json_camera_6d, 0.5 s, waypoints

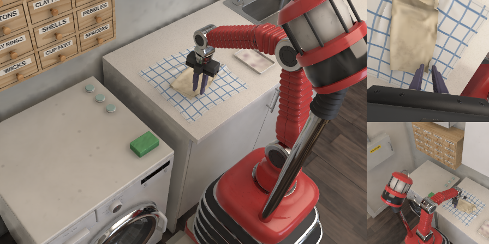R 65 -138 1673, -8 65 75, 85 44 -29, 24. Camera 2120, 10 -65 -76
{"arm": {"position": [0.065, -0.138, 1.673], "rotation": [0.525, -0.616, 0.588, 0.847, 0.444, -0.292], "gripper": 0.024}}

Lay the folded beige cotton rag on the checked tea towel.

{"arm": {"position": [0.055, -0.121, 1.680], "rotation": [0.519, -0.617, 0.591, 0.851, 0.440, -0.288], "gripper": 0.000}}
